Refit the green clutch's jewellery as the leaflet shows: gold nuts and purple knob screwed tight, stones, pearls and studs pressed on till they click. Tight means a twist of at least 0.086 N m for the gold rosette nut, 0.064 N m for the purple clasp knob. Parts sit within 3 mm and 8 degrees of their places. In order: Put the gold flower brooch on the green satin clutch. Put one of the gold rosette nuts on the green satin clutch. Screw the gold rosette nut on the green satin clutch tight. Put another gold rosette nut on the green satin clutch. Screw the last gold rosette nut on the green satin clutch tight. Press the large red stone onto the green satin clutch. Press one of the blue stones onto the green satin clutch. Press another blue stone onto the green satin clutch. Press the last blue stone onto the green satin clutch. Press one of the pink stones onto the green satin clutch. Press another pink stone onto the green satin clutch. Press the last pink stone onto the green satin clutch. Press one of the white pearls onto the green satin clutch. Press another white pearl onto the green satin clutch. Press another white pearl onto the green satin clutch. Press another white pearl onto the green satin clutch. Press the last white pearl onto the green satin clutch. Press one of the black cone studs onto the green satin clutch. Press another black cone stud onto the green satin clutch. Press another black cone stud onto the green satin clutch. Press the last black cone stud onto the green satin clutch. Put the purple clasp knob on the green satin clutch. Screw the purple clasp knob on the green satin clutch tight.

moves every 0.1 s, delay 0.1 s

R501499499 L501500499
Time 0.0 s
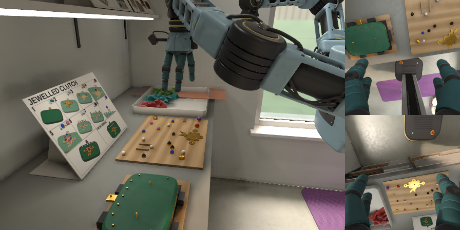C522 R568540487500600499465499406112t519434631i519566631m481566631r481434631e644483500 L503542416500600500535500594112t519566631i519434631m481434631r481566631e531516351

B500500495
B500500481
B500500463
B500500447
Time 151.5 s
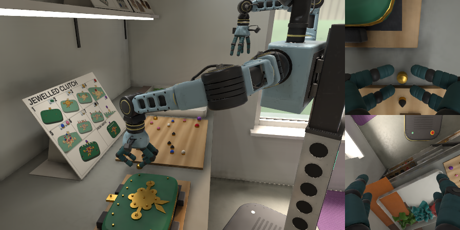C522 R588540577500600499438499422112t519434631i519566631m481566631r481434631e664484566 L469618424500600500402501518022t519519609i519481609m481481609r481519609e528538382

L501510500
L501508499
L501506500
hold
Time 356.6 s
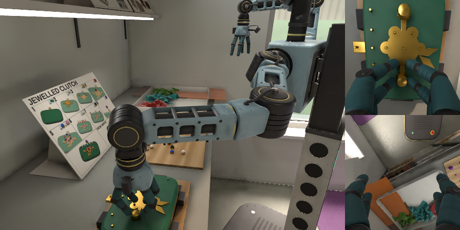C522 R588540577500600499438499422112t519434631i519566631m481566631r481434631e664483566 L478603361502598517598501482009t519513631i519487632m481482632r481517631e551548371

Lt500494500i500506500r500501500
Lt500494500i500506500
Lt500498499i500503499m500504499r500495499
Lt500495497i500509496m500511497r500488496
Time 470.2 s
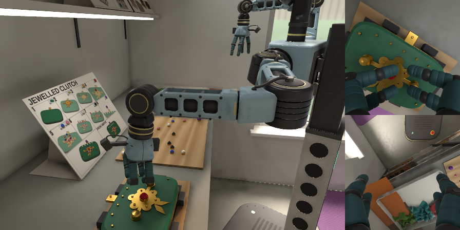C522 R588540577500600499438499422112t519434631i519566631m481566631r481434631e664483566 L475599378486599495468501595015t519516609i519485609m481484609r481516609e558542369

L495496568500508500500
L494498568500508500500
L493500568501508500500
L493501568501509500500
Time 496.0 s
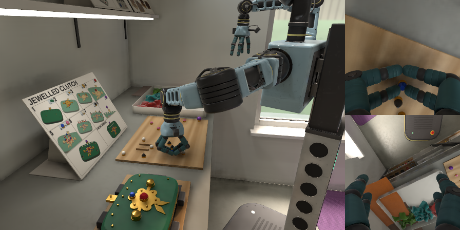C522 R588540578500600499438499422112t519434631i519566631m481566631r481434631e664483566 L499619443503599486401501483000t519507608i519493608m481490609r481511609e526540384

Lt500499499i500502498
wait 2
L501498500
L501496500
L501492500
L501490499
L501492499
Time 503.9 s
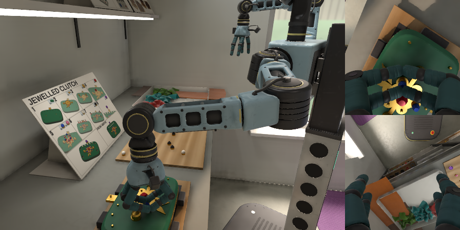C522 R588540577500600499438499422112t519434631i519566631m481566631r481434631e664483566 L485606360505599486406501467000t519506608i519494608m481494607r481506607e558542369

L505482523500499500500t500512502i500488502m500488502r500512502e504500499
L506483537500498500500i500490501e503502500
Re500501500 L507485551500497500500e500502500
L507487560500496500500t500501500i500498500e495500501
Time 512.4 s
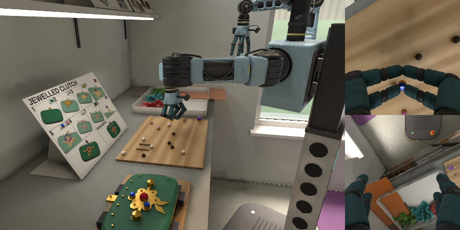C522 R588540578500600499438499422112t519434631i519566631m481566631r481434631e664483566 L501606495512599492440501420000t519506608i519493608m481490610r481510610e503537425

L498491453499481499500
L497492453500481499500
L497493453500482499500
L497493453499482500500
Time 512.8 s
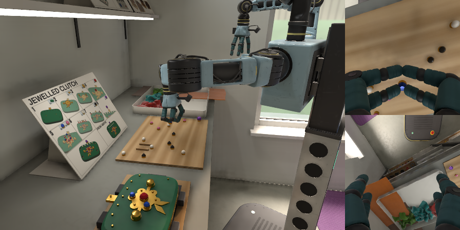C522 R588540578500600499438499422112t519434631i519566631m481566631r481434631e664483566 L500603480513599495458501409000t519506608i519493608m481490610r481510610e508536409

L498493453499482500500
L497494453499481500500
L497494453499481499500
L496494453499482499500
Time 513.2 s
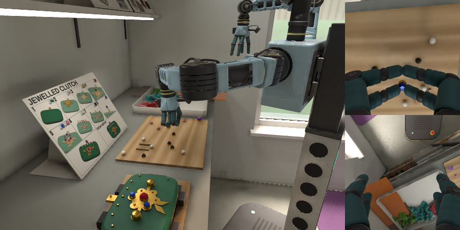C522 R588540578500600499438499422112t519434631i519566631m481566631r481434631e664483566 L499601465514599498477501403000t519506608i519493608m481490610r481510610e516537394

L496494453499482499500
L496494453499482500500e534507470
L497494452499482500500
L496494453499482500500
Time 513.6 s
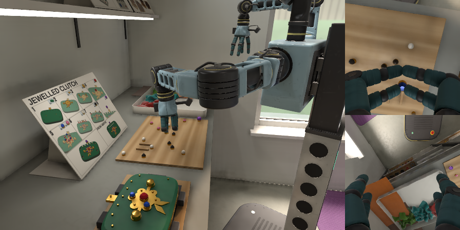C522 R588540578500600499438499422112t519434631i519566631m481566631r481434631e664483566 L497599450515599501497501400000t519506608i519493608m481490610r481510610e527538383

L496494453500482500500
L495495454499482500500e534505481
L496495454499482500500
L496496454499482500500
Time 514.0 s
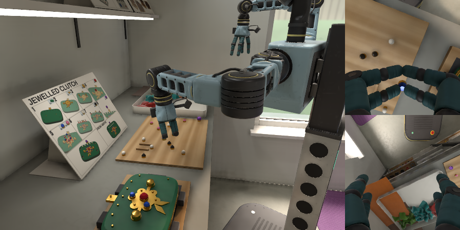C522 R588540577500600499438499422112t519434631i519566631m481566631r481434631e664483566 L496598435514599504518501402000t519506608i519493608m481490610r481510610e539540375

L496497454499482500500
L495497454500481500500
L495496453499481500500
L495497453499482500500e523504493
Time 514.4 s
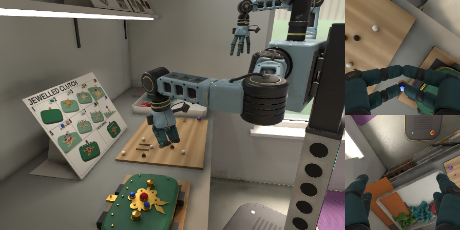C522 R588540577500600499438499422112t519434631i519566631m481566631r481434631e664483566 L494597420514599506538501407000t519506608i519493608m481490610r481510610e548541371

L495497453499482500500e520505495
L494498453499482500500
L494499453500482500500
L494502452499482501500
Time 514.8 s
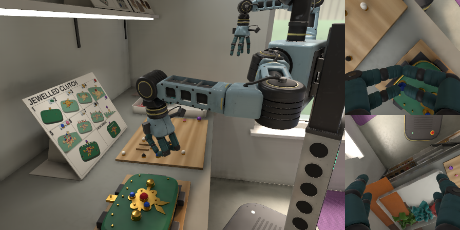C522 R588540577500600499438499422112t519434631i519566631m481566631r481434631e664483566 L492596405512599509556501417000t519506608i519493608m481490610r481510610e555542369

L495504453499482501500
L496508457499484501500e510503498
L498511463499487500500e506504499
L499515473
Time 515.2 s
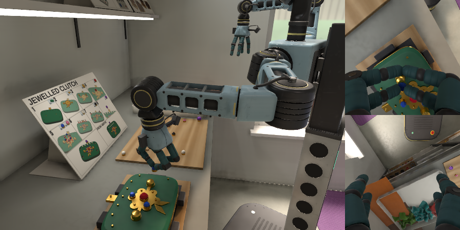C522 R588540577500600499438499422112t519434631i519566631m481566631r481434631e664483566 L490597389510599511571501430000t519506608i519493608m481490610r481510610e559542369

L500517482
L501517490
L501514495
L501509498
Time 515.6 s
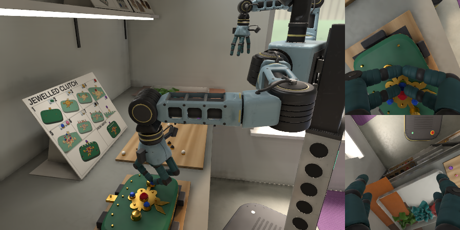C522 R588540577500600499438499422112t519434631i519566631m481566631r481434631e664484566 L489603382510599512576500435000t519506608i519493608m481490610r481510610e560543368

hold
hold
hold
hold
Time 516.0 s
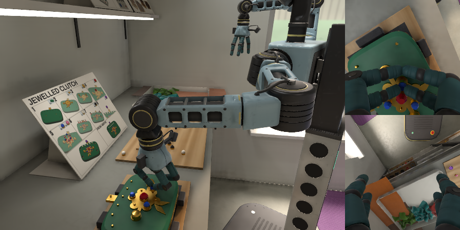C522 R588540577500600499438499422112t519434631i519566631m481566631r481434631e664484566 L489605381510599511576500435000t519506608i519493608m481490610r481510610e560543368

L501500500
L500501500
L500503500
L501503500
L501503500
L501502500
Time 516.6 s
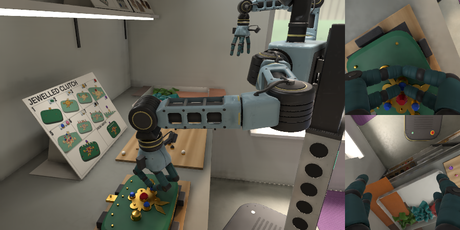C522 R588540577500600499438499422112t519434631i519566631m481566631r481434631e664484566 L489606381510599511576500435000t519506608i519493608m481490610r481510610e560543368

hold
hold
hold
L501501500t500498499i500503498m500506496r500494496
L501503500
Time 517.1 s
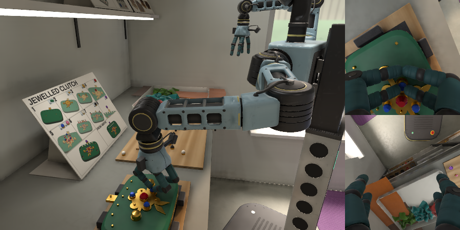C522 R588540577500600499438499422112t519434631i519566631m481566631r481434631e664484566 L489607381510599511576500435000t519506608i519493608m481490610r481510610e560543368

L501504500m500507495r500493495
L501505501
L501505500
L501506500
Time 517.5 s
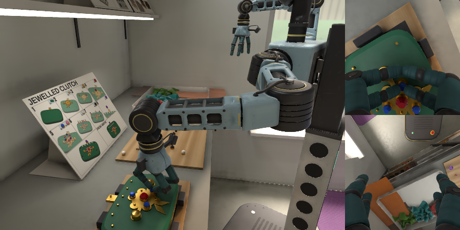C522 R589540578500600499438499422112t519434631i519566631m481566631r481434631e664484566 L489607381509599511576500435000t519506608i519493608m481489610r481510609e559543368

hold
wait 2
L501502500
L501500500
L501498500
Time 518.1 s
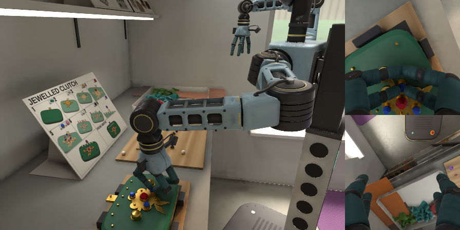C522 R589540578499600499438499422112t519434631i519566631m481566631r481434631e664484566 L489608381509599511576500435000t519506608i519493608m481489609r481510609e559543368

L501497500
L501495500
L501494500
Le502502500
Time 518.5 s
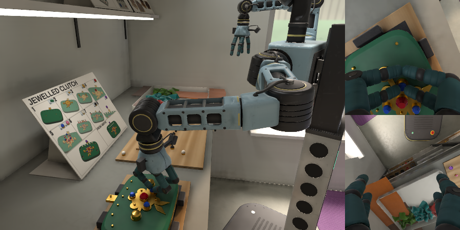C522 R588540577500600499438499422112t519434631i519566631m481566631r481434631e664484566 L489607381509599511576500435000t519506608i519493608m481489610r481510610e560543368

hold
Lm500503499r500497499
Lt500498499i500503498r500498499
Lt500497499i500504498m500503499r500497499
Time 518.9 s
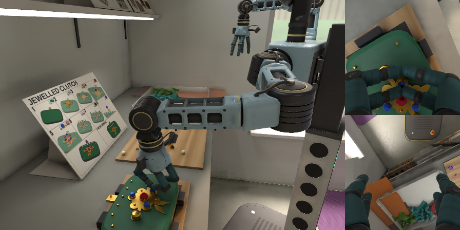C522 R588540577500600499438499422112t519434631i519566631m481566631r481434631e664483566 L489606381509599511576500435000t519506608i519493608m481493608r481506607e560544368

Lm500504498r500497498
L502496502t500499499i500503498m500502498r500498498
L502490504t500505500i500497500m500496500r500504500
L501485511500501500500t500511500i500490500m500489501r500511501
L500481521500503500500t500512501i500488501m500488502r500512502
L499482534500508500500
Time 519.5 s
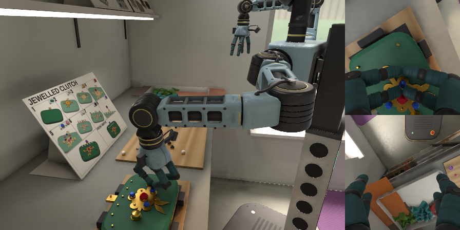C522 R588540577500600499438499422112t519434631i519566631m481566631r481434631e664483566 L489604382509599511576500435003t519510608i519491608m481490608r481510608e560543368

L498484547500514500500e486500503
L498488556500520500500m500498500
L498491560501523500500
L498494561501524500500
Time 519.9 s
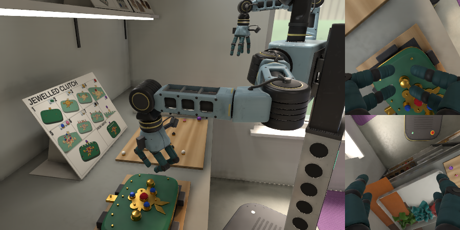C522 R588540577500600499438499422112t519434631i519566631m481566631r481434631e664483566 L488599395511599509567500426021t519519609i519481609m481482609r481518609e556543369

L497496562501524500500
L496497562501524500500
L495498562501524500500
L495499562501524500500
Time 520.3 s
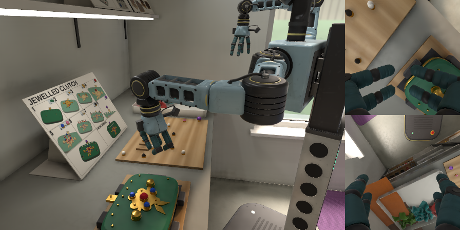C522 R588540577500600499438499422112t519434631i519566631m481566631r481434631e664483566 L487597415513599506545500410021t519519609i519481609m481481609r481519609e546541372

L495501562501524500500
L496502561501524500500
L497502560500524500500
L497503561501524500500
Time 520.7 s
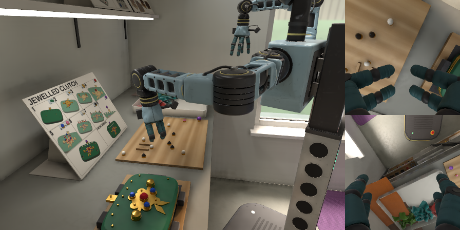C522 R588540577500600500438499422112t519434631i519566631m481566631r481434631e664483566 L485598435515599503519500402021t519519609i519481609m481481609r481519609e531539380

L497503562501524501500
L496504562501524501500
Re499500499 L496504561501524501500e464494548
L495505561501523500500
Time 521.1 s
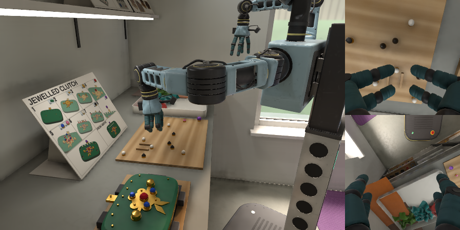C522 R588540577500600500438499422112t519434631i519566631m481566631r481434631e664483566 L483599455515599499491500400021t519519609i519481609m481481609r481519609e518537392

L494505561501523500500
L494505561501523501500
L494506562501524501500
L494508562501524501500
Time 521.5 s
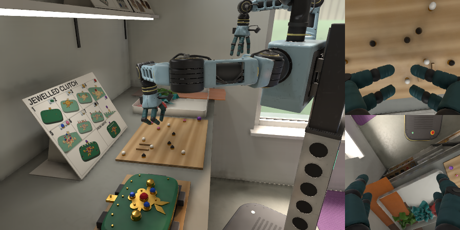C522 R588540578500600500438499422112t519434631i519566631m481566631r481434631e664483565 L481601475515599495466500406021t519519609i519481609m481481609r481519609e508536410

L493509561501524501500
L492512560501524501500
L490514560501524501500
L490518555501522501500
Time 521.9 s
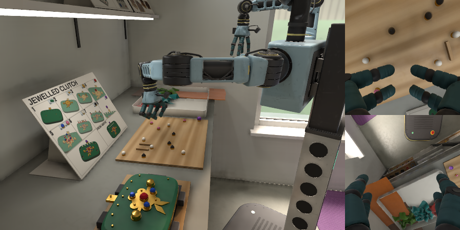C522 R588540578500600500438499422112t519434631i519566631m481566631r481434631e664483565 L479604495513599491442501419021t519519609i519481609m481481609r481519609e503537430

L492520547501519501500
L495522535501514502500
L498521522
L499517511
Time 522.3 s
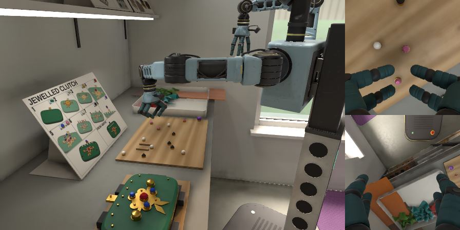C522 R588540578500600499438499422112t519434631i519566631m481566631r481434631e664483565 L476610511511599489425501434021t519519609i519481609m481481609r481519609e504540450

hold
L499505500
L500501499
hold
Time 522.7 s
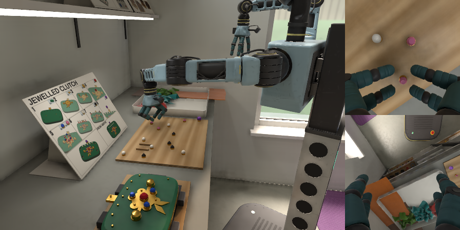C522 R588540578500600499438499422112t519434631i519566631m481566631r481434631e664483565 L476615514510599489423501436021t519519609i519481609m481481609r481519609e505543454

hold
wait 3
L500499498
hold
hold
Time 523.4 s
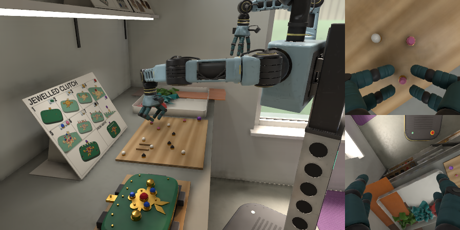C522 R588540578500600499438499422112t519434631i519566631m481566631r481434631e664483565 L476615514510599489423500436021t519519609i519481609m481481609r481519609e505543453

hold
L501502499
L502505499
L502509499
L501510499
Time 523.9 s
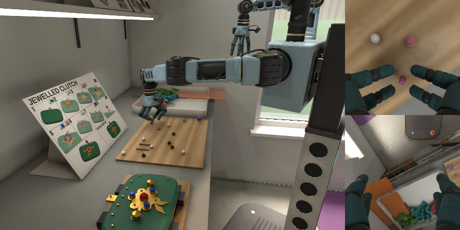C522 R588540578500600499438499422112t519434631i519566631m481566631r481434631e664483565 L476615514510599489423500436021t519519609i519481609m481481609r481519609e505543453

L501510500
L501508500
hold
L501502499
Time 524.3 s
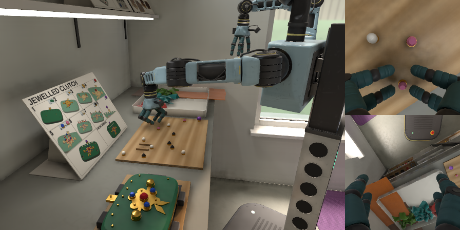C522 R588540578500600499438499422112t519434631i519566631m481566631r481434631e664483565 L476619514510599489423500436021t519519609i519481609m481481609r481519609e505545454

hold
hold
hold
L500499499t500495500i500505500m500505500r500495500
L500498500
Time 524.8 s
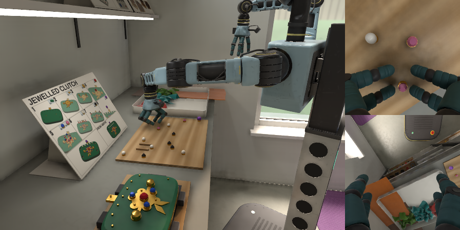C522 R588540578500600499438499422112t519434631i519566631m481566631r481434631e664483565 L476619514510599489423500436021t519519609i519481609m481481609r481519609e505545454

Lt500495500i500505500m500505500r500495500
Lt500495500i500505500m500505500r500495500
Lt500495500i500505500m500505500r500495500
Lt500495500i500505500m500505500r500495500
